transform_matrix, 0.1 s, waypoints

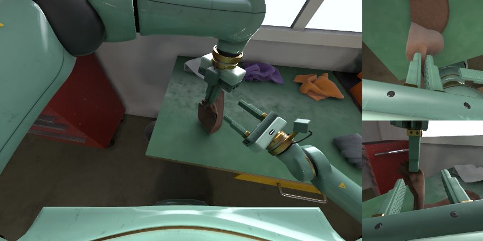R 409 -165 959, 73 68 5, 67 -73 16, 60. L 457 -94 963, -9 10 -99, -74 -67 0, 7. Base. Head 0 57. Camera 169 -1 1280, 54 0 -84, 0 -100 0
right matrix: -0.148 0.666 0.731 0.409 0.087 -0.727 0.681 -0.165 0.985 0.164 0.050 0.959; gripper: 0.060
left matrix: 0.662 -0.744 -0.089 0.457 -0.737 -0.668 0.102 -0.094 -0.136 -0.002 -0.991 0.963; gripper: 0.007
base: 0.000 0.000 0.000
head: 0.001 0.999

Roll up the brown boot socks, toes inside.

right matrix: -0.149 0.667 0.730 0.409 0.087 -0.727 0.682 -0.165 0.985 0.165 0.050 0.960
left matrix: 0.666 -0.741 -0.088 0.459 -0.733 -0.672 0.105 -0.100 -0.137 -0.006 -0.991 0.965; gripper: 0.008
head: 0.004 0.997
